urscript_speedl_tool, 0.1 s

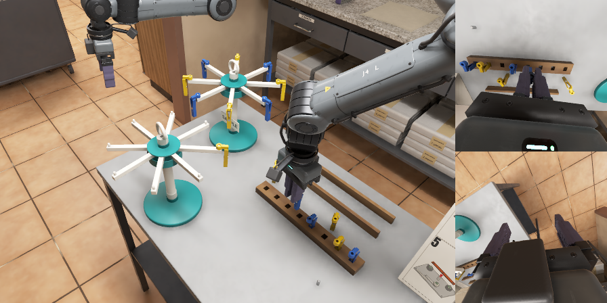R -371 571 962, -9 100 -3, -39 0 92, 94. L 156 665 565, 0 100 0, -54 0 84, 12. Base. Camera 1594, 0 68 73, 100 0 0

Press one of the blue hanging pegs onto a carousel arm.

speedl(in_tool([0.000, 0.000, 0.000, 0.00, 0.00, 0.00]), a=5) # right
rq_move(0) # right
speedl(in_tool([0.171, 0.066, -0.156, -0.04, 0.00, 1.28]), a=5) # left
rq_move(255) # left
set_base([0.000, 0.000, 0.00])
